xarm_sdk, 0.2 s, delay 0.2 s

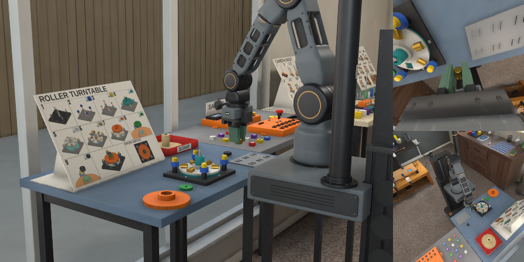R 361 -69 102, -1 -1 -100, -17 -99 1, 17. Base. Camera -470 1409 496, 54 -81 -22, -83 -56 0
arm.set_servo_cartesian([360.7, -69.2, 101.9, 179.3, 0.3, -9.8])
arm.set_gripper_position(150)
base.move(0.0, 0.0, 0.0)

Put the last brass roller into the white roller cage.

arm.set_servo_cartesian([375.1, 30.2, 113.5, 179.5, 0.3, -21.9])
arm.set_gripper_position(0)
